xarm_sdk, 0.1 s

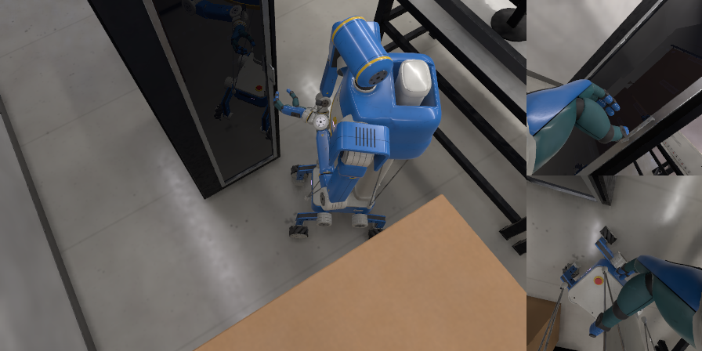R 144 -182 555, -9 91 -40, 1 -40 -92, 96, tips 15 -12 123, 21 106 124, 4 106 125. L 344 -165 1012, 38 -93 0, -93 -38 0, 35, tips 15 -22 124, 21 -72 125, 4 -72 125. Base. Camera 294 839 2457, 7 -39 -92, -100 -5 -6
right.set_servo_cartesian([144.4, -181.8, 555.2, -113.6, 1.7, 4.6])
right.set_gripper_position(850)
right.move_thumb(15.0, -12.0, 123.1)
right.move_index(21.2, 105.6, 124.2)
right.move_middle(4.1, 106.3, 125.3)
left.set_servo_cartesian([343.8, -165.1, 1011.9, -155.7, -89.7, -92.2])
left.set_gripper_position(309)
left.move_thumb(15.0, -21.9, 124.4)
left.move_index(21.0, -71.7, 125.1)
left.move_middle(4.2, -71.7, 124.9)
base.move(0.0, 0.0, 0.0)

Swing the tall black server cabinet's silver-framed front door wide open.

right.set_servo_cartesian([144.4, -181.9, 555.2, -113.6, 1.7, 4.6])
left.set_servo_cartesian([352.0, -179.2, 1008.6, -156.2, -89.7, -91.7])
left.move_thumb(15.3, -22.2, 124.1)
left.move_index(21.0, -71.9, 125.2)
left.move_middle(4.3, -71.8, 124.9)
base.move(0.1, -0.3, 0.0)
